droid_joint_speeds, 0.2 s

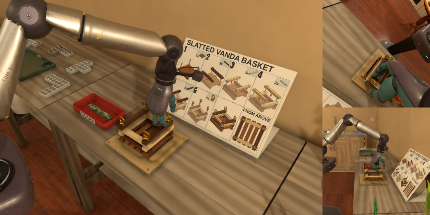R joints -12 43 -34 73 19 80 139, 595 -79 118, 41 19 -89, -85 -28 -45, 36, tips 15 21 124, 23 73 125, 6 73 125, -10 41 65, -21 39 59. Torso joints 579. Base. Camera 189 -617 672, 46 65 -61, 81 -58 -1

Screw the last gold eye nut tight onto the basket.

[0.17, -0.12, 0.33, 0.06, -0.51, -0.34, -1.92, 0.61, 0.000, 0.000, 0.000, 0.004, -0.006, 0.000, 0.000, 0.000, 0.000, 0.000, 0.000, 0.000, 0.000, 0.000, 0.000, 0.000, 0.000, 0.000, 0.00]
